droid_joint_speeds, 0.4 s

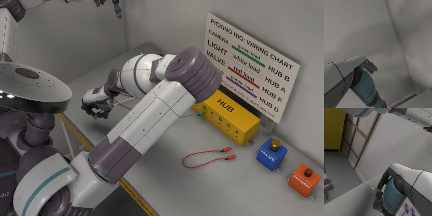R joints 156 10 -126 123 -27 19 119, 419 179 71, -1 3 -100, -46 89 3, 0, tips 24 42 133, 27 70 135, 9 55 79. L joints 148 58 -104 91 69 -115 112, 756 516 277, 1 0 -100, 0 -100 0, 119, tips 22 14 152, 30 -130 154, 6 -130 154. Torso joints 360. Base. Camera -36 -740 1209, 45 50 -74, 75 -67 0

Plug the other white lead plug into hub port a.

[-0.46, 0.27, 0.44, -0.39, -0.19, 1.30, -0.86, 1.00, 0.000, 0.000, 0.000, 0.000, 0.000, 0.000, 0.000, 0.000, 0.000, 0.00, 0.00, 0.00, 0.00, 0.00, 0.00, 0.00, 0.00, 0.000, 0.000, 0.000, 0.000, 0.000, 0.000, 0.000, 0.000, 0.000, 0.000, 0.000, 0.000, 0.000]
